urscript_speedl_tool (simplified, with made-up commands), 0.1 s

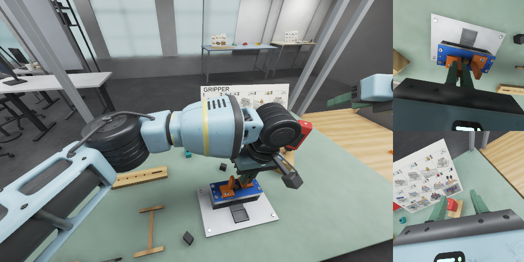R 422 181 334, 10 70 71, 99 0 -15, 54. L 151 369 210, -2 100 0, -98 -2 -18, 9. Base. Head 0 40. Camera 494, 0 64 76, 100 0 0

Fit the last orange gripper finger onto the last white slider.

right: speedl(in_tool([0.000, 0.000, 0.000, 0.00, 0.00, 0.00]), a=5)
right: rq_move(130)
left: speedl(in_tool([0.000, 0.000, 0.000, 0.00, 0.00, 0.00]), a=5)
left: rq_move(255)
set_base([0.000, 0.000, 0.00])
set_head([0.00, 0.00])
